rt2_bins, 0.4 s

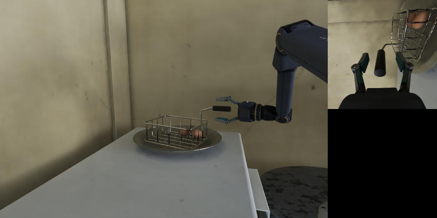R 681 -194 178, 88 48 0, 0 0 -100, 70. Camera 43 398 326, 87 -46 -16, -47 -88 -3

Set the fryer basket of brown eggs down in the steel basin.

0 116 122 129 128 128 128 1
